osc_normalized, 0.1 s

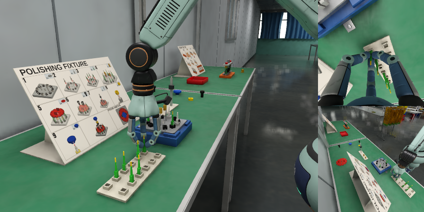R 472 89 46, 0 0 -100, -53 85 0, 5, tips 0 -10 146, 9 5 146, -9 6 146. Base. Camera 174 649 347, 39 -88 -29, -91 -41 0

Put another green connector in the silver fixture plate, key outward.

[0.000, 0.000, 0.000, 0.000, 0.000, 0.000, 1.00, 0.000, 0.019, -0.002, -0.015, -0.007, 0.000, 0.007, -0.007, 0.000, 0.000, 0.000, 0.000]
